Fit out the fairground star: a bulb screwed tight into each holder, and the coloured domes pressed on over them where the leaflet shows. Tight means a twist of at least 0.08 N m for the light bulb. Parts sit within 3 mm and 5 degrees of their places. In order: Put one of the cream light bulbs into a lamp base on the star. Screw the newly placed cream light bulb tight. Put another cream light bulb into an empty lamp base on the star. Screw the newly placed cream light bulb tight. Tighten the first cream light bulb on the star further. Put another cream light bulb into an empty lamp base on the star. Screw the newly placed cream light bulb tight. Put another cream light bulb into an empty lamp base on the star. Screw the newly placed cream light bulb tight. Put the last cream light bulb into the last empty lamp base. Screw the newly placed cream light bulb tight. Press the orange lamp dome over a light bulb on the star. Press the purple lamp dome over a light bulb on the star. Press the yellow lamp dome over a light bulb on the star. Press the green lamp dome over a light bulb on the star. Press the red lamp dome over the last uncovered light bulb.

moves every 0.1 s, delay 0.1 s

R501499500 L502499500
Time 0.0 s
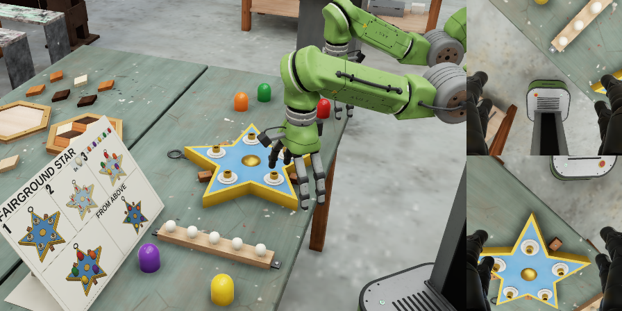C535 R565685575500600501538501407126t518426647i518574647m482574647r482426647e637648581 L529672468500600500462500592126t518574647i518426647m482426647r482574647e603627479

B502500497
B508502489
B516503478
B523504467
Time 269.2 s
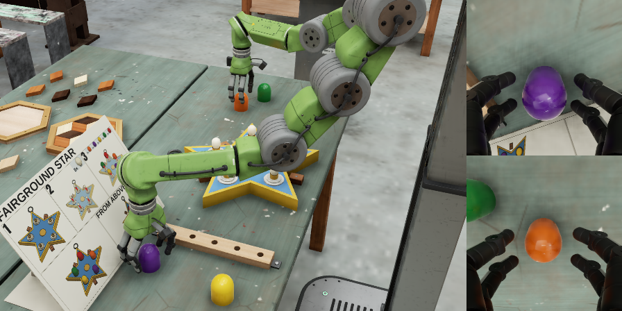C535 R503729665501600500466501406068t518458646i518542647m482542647r482458647e560650616 L446732473500600500427500432067t519542647i518458647m482458647r482542647e522658481

R502508499
R501503500
R501500500
hold
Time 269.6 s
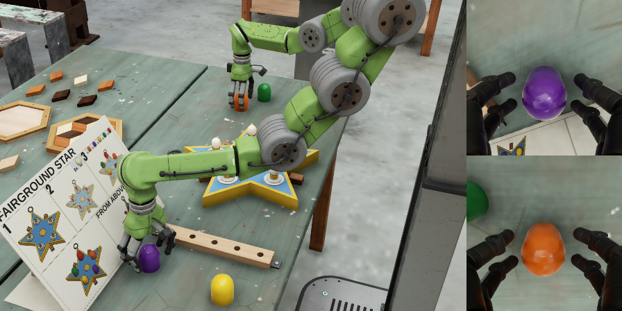C535 R503733665500600501466501406068t518458646i518542647m482542647r482458647e560650616 L446732473500600500427500432067t519542647i518458647m482458647r482542647e522658481

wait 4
R501499500
hold
hold
hold
Rt500505500i500495500m500495500r500505500
hold
Rt500505500i500495500m500495500r500505500
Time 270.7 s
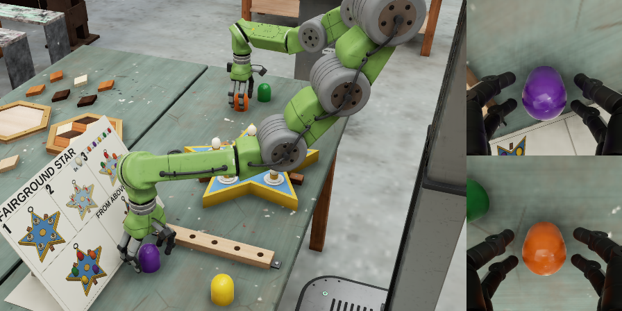C535 R503732665500600501466501406062t518461646i518539647m482539647r482461647e560650616 L446732473500600500427500432067t519542647i518458647m482458647r482542647e522658481

Rt500505500i500495500m500495500r500505500
Rt500505500i500495500m500495500r500505500
Rt500505500i500495500m500495500r500505500
Rt500505500i500495500m500495500r500505500
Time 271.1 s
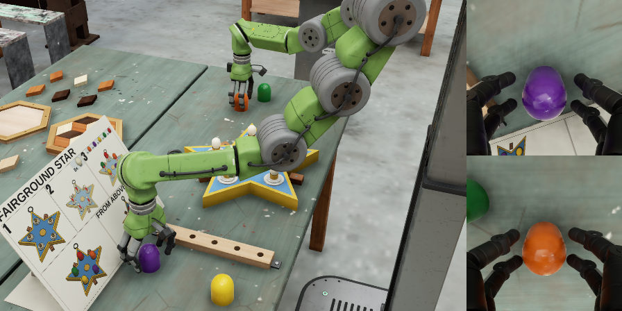C535 R503732665500600501466501406053t518466646i518535647m482535647r482465647e560650616 L446732473500600500427500432067t519542647i518458647m482458647r482542647e522658481

Rt500505500i500495500m500495500r500505500
Rt500505500i500495500m500495500r500505500
Rt500505500i500495500m500495500r500505500
Rt500505500i500495500m500495500r500505500
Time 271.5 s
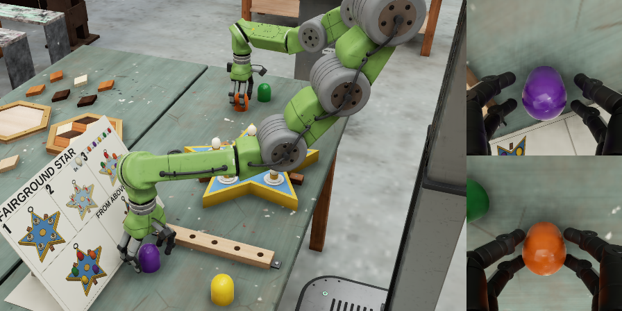C535 R503732665500600501466501406040t518473646i518528647m482528647r482471647e560650616 L446732473500600500427500432067t519542647i518458647m482458647r482542647e522658481

Rt500505500i500495500m500495500r500505500
Rt500501500i500499500m500499500r500501500
Rt500510497i500484495m500484495r500516495
Rt500521492i500469487m500469487r500531487
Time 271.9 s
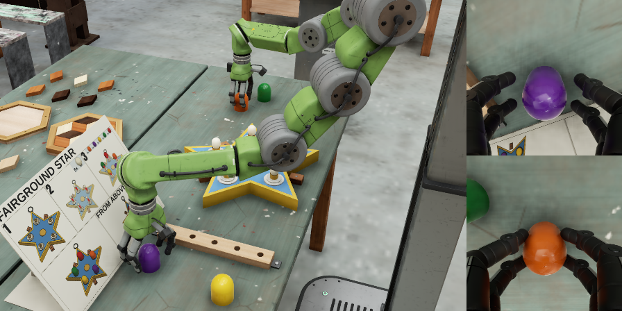C535 R504732665500600501466501406034t518476646i518525646m482525646r482474647e560650616 L446732473500600500427500432067t519542647i518458647m482458647r482542647e522658481

Rt500528487i500459479m500459479r500541479
Ri500462481m500461481r500540480
Rm500462482r500539481
Rt499525489m500463482
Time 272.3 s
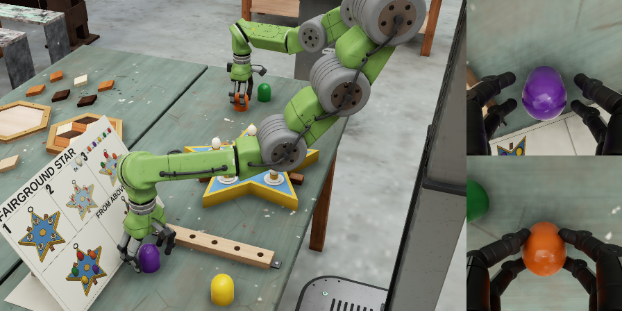C535 R503732665500600501466501406030t520478645i518524646m482524646r482476646e560650616 L446732473500600500427500432067t519542647i518458647m482458647r482542647e522658481

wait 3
R501497499
R501495499
R501492500
R501488500
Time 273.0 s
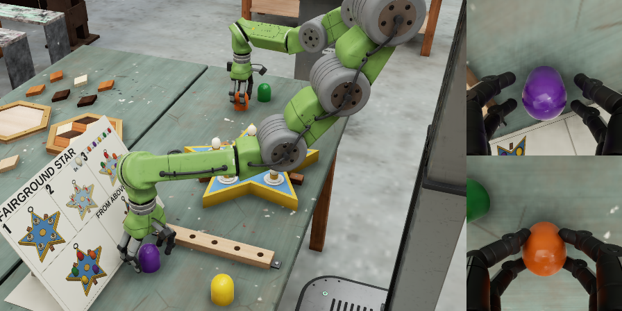C535 R503731665500600501466501406030t520478645i518524646m482524646r482476646e560650616 L446732473500600500427500432067t519542647i518458647m482458647r482542647e522658481

R502484499
R501480499
R501477499
R501473498
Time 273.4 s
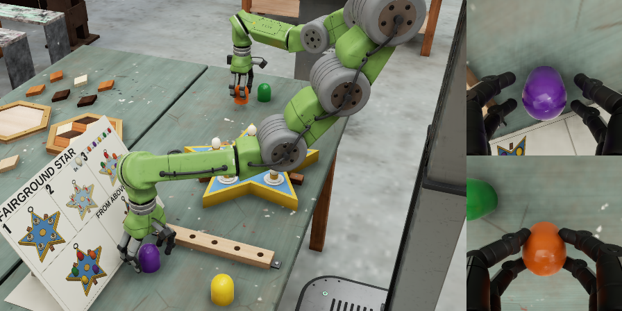C535 R503722665500600501466501406030t520478645i518524646m482524646r482476646e561651615 L446732473500600500427500432067t519542647i518458647m482458647r482542647e522658481

R501469496
R501467494
R502466488
R503466482
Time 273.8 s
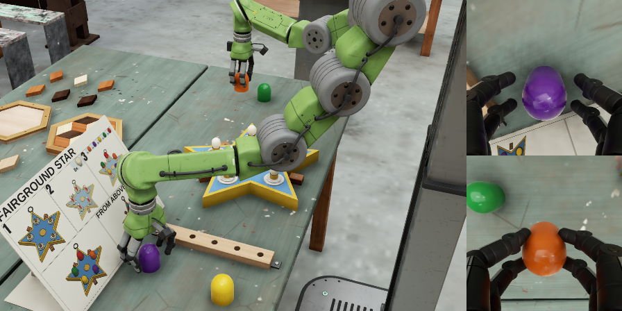C535 R504708662500600501466501406030t520478645i518524646m482524646r482476646e563650612 L446732473500600500427500432067t519542647i518458647m482458647r482542647e522658481

R504471475
R505477469
R505485465
R504492463
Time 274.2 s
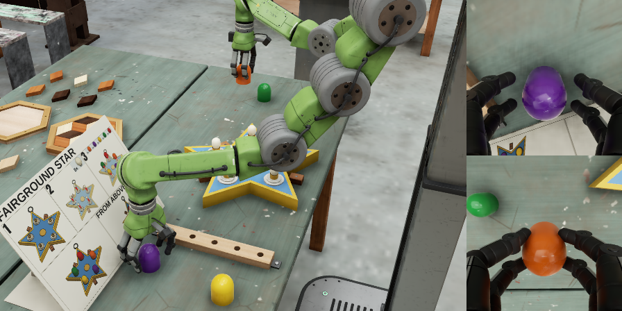C535 R505698648499600502466501406030t520478645i518524646m482524646r482476646e567651605 L446732473500600500427500432067t519542647i518458647m482458647r482542647e522658481

R505497461
R505500461i501463482m501463482r501538481
R505500461i501463482m501463482r501538481
R505500461i501463482m501463482r501538481
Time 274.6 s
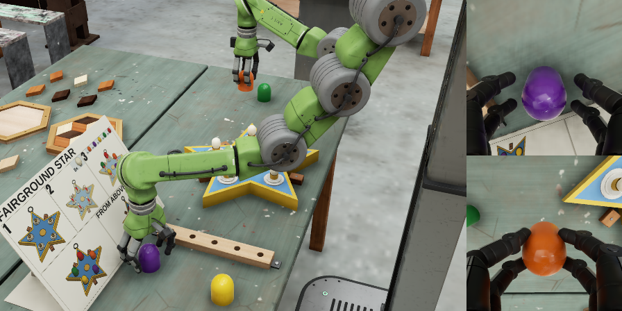C535 R507697633500600502466501406029t520478645i518524646m482523646r482476646e572655596 L446732473500600500427500432067t519542647i518458647m482458647r482542647e522658481

R506500461i501463482m501463482r501538481
R507500461i502463482m502463482r502538481
R506501462i502463482m502463482r502538481
R505502461t498524489i502463482m502463482r502538481
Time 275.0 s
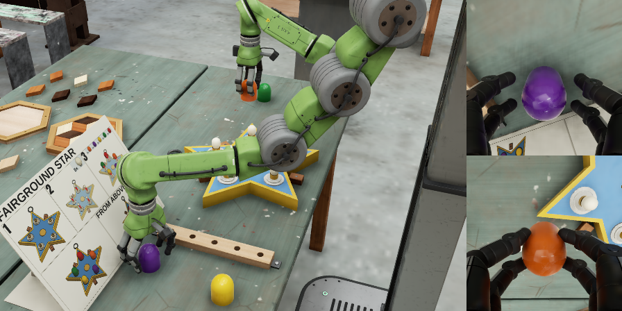C535 R509697615500600501466501406029t520478645i518524646m482523646r482476646e578657589 L446732473500600500427500432067t519542647i518458647m482458647r482542647e522658481

R505503461i502463482m502463482r502538481
R505506463i502463482m502463482r502538481
R504513470i502463482m502463482r502538481
R504520477i502463482m502463482r502538481
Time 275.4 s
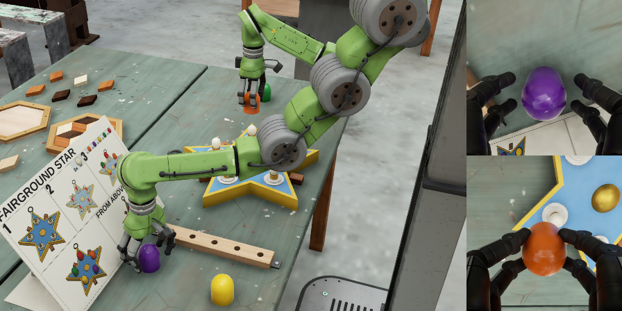C535 R511701600500600502466501406029t520478645i518524646m482523646r482476646e583660584 L446732473500600500427500432067t519542647i518458647m482458647r482542647e522658481

R502524488i502463482m502463482r502538481
R501525497i502463482m502463482r502538481
R501523500i502463482m502463482r502538481
R501520501i502463482m502463482r502538481
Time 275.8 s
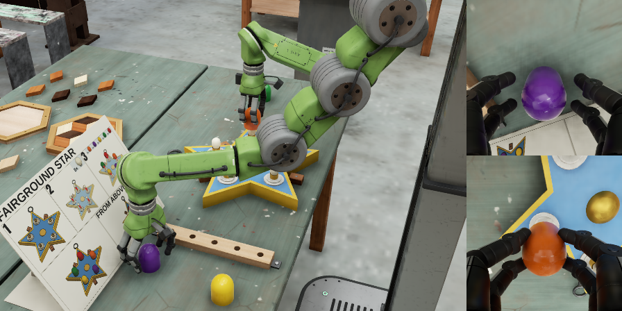C535 R511713596501600501466501406029t520478645i518523646m482523646r482476646e585664583 L446732473500600500427500432067t519542647i518458647m482458647r482542647e522658481

R502516500i502463482m502463482r502538481
R502512500i502463482m502463482r502538481
R501507500i503463482m503463482r503538481
R501504501i503463482m503463482r503538481
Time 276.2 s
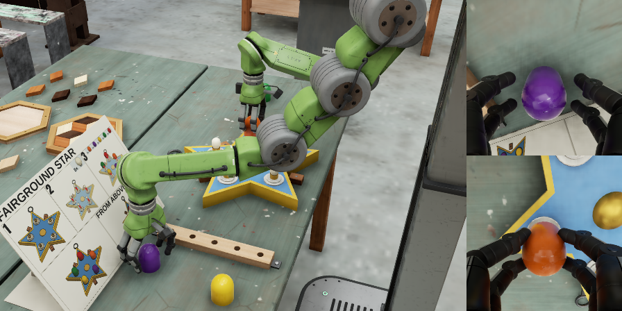C535 R511718596500600501466501406029t520478645i518523646m482523646r482476646e586665583 L446732473500600500427500432067t519542647i518458647m482458647r482542647e522658481

Ri503463482m503463482r503538481
Ri503463482m503463482r503538481
Rt497525489i503463482m503463482r503538481
Ri503463482m503463482r503538481
Ri503463482m503463482r503538481
R501501500i503463482m503463482r503538481
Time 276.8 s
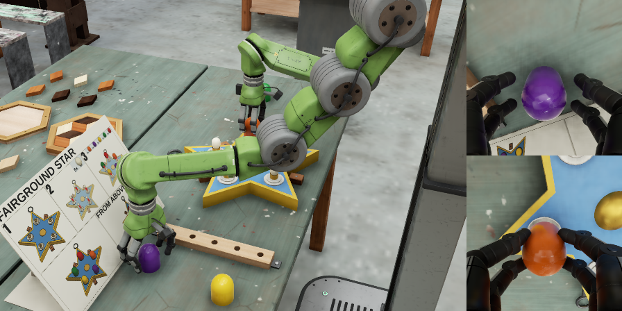C535 R511718596500600501466501406029t519478645i518523646m482523646r482476646e586666583 L446732473500600500427500432067t519542647i518458647m482458647r482542647e522658481

R501502500i503463482m503463482r503538481
R501502500i503463482m503463482r503538481
R501503501i503463482m503463482r503538481
R501504501i503463482m503463482r503538481
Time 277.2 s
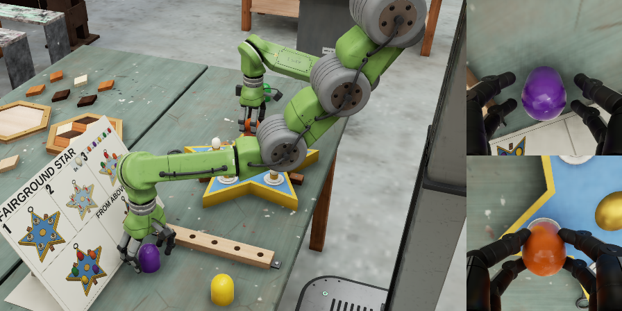C535 R511719596500600501466501406029t519478645i518523646m482523646r482476646e586666583 L446732473500600500427500432067t519542647i518458647m482458647r482542647e522658481

R501503500i503463482m503463482r503538481
R501503500i503463482m503463482r503538481
R502503500i503463482m503463482r503538481
R502502500i503463482m503463482r503538481
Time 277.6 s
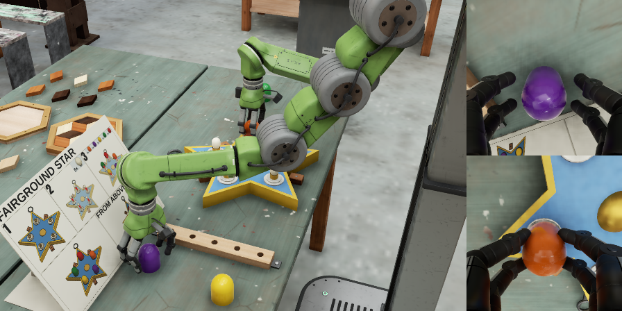C535 R511721596500600501466501406029t519478645i518523646m482523646r482476646e586666583 L446732473500600500427500432067t519542647i518458647m482458647r482542647e522658481

R501502500i503463482m503463482r503538481
Ri504463482m504463482r503538481
R501501501i504463482m504463482r504538481
Ri504463482m504463482r504538481
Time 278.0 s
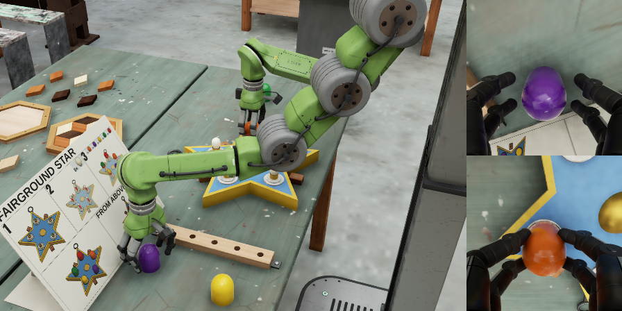C535 R511722596500600501466501406029t519478645i518523646m482523646r482476646e586666583 L446732473500600500427500432067t519542647i518458647m482458647r482542647e522658481

R502501500i504463482m504463482r504538481
Ri504463482m504463482r504538481
Ri504463482m504463482r504538481
Ri504463482m504463482r504538481
R502502500i504463482m504463482r504538481
R502503500i504463482m504463482r504538481
R502504500i504463482m504463482r504538481
R502505500i504463482m504463482r504538481
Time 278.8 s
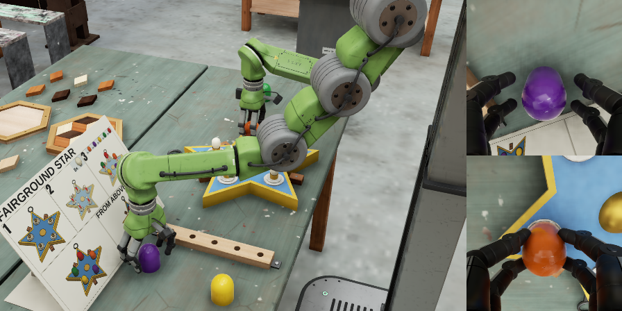C535 R511722596500600501466501406029t519478645i518523646m482523646r482476646e586666583 L446732473500600500427500432067t519542647i518458647m482458647r482542647e522658481

Ri504463482m504463482r504538481
Ri504463482m504463482r504538481
R502506500i504463482m504463482r504538481
Ri504463482m504463482r504538481
Ri504463482m504463482r504537482
Ri504463482m504463482r504538482
R502505500i504463482m504463482r504538482
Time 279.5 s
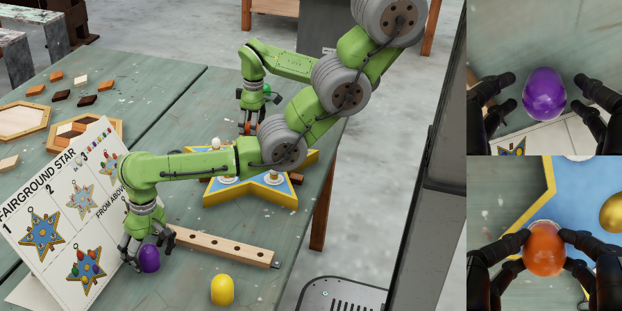C535 R511722596500600501466501406029t519478645i518523645m482523646r482476646e586666583 L446732473500600500427500432067t519542647i518458647m482458647r482542647e522658481

R502504500i504463482m504463482r504538481
R501502500i504463482m504463482r504538481
R501500500i504463482m504463482r504538481
R502499500i505463482m505463482r504538482
R501498500i505463482m505463482r505538482
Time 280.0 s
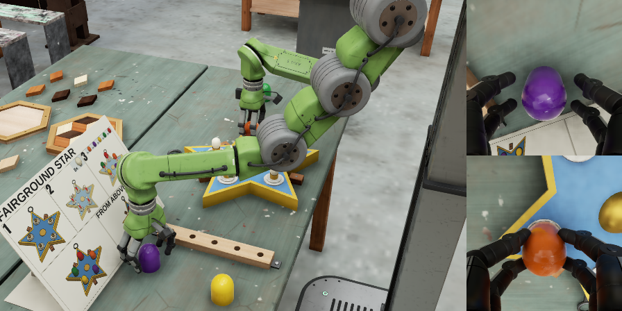C535 R511722596500600501466501406029t519478645i518523646m482523646r482476646e586666583 L446732473500600500427500432067t519542647i518458647m482458647r482542647e522658481

Ri505463482m505463482r505538481
Ri505463482m505463482r505538481
R501498500i505463482m505463482r505538481
Ri505463482m505463482r505538481
Ri505463482m505463482r505538481
Rt499519492i503471488m503471488r503529488
Rt499507498i501490497m501490497r501511497
Rt500499500i500501500m500501500r500499500
Rt500499500i500501500m500501500
Rt500498500i500501500m500501500r500499500
Rt499498500i500502500m500502500r500499500
Rt499494500i500505500m500505500r500495500
